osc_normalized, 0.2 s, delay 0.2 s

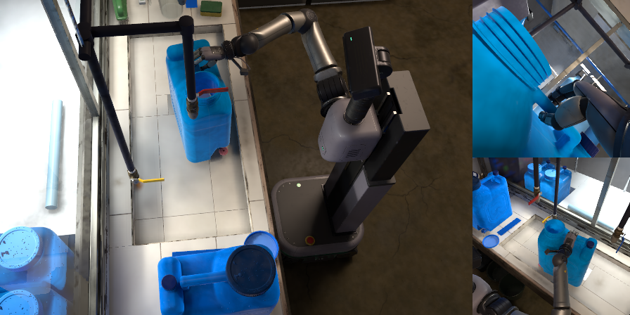R 562 -219 306, 71 14 -69, 68 13 72, 14, tips 12 25 103, 18 52 104, 3 53 103, -11 53 101. Camera 596 772 1566, -9 -45 -89, -99 12 4

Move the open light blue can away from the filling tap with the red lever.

[-0.004, 0.002, 0.006, 0.000, 0.000, 0.000, 0.45, -0.003, -0.024, -0.003, -0.003, 0.016, 0.000, 0.000, 0.023, 0.000, 0.000, 0.023, 0.000]
